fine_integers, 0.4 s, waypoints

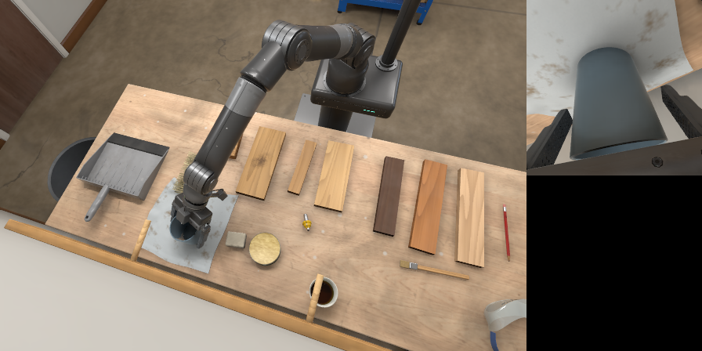R 834 -338 940, 54 -23 -81, 40 92 1, 110. Camera 928 5 1812, -35 -18 -92, -30 95 -8
83407,-33846,93966,5224,24665,-1559,11000

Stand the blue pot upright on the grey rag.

82771,-33548,95073,5222,24687,-1547,11000
